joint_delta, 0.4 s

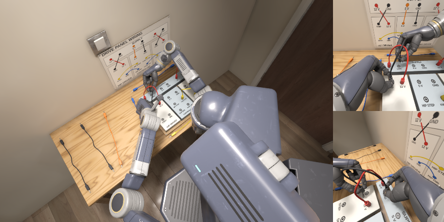R joints 87 48 -42 66 84 -103 -25, 370 -473 96, -11 65 -75, 99 11 -5, 0, tips 16 37 124, 16 59 125, 7 45 63, -10 43 56, -22 42 51. L joints -32 62 -71 63 30 -50 86, 344 -383 91, -25 -52 -82, -90 43 0, 2, tips 15 -34 124, 16 -57 126, 6 -45 64, -11 -43 56, -22 -41 51. Torso joints 553. Base. Camera 154 71 957, 11 -44 -89, -98 -18 -3

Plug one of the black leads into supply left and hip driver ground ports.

R489498507465519492457500t502517493i502483493m500500500r500500500l500500500 L500500500500500500500498t499493498i501508497m500500500r500500500l501500500 B500500500
